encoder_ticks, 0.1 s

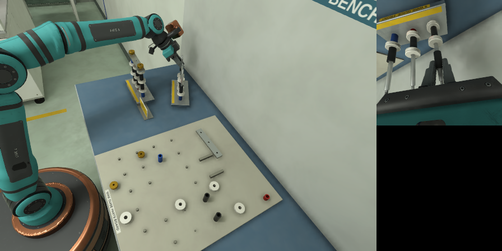R joints -7 13 85 -32 57 57, 892 4 143, 50 -38 -78, 61 79 0, 16. Base. Camera 304 -654 701, 48 45 -75, 76 -64 10
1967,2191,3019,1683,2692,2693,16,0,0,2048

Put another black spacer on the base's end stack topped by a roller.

1967,2192,3043,1676,2671,2709,0,0,0,2048
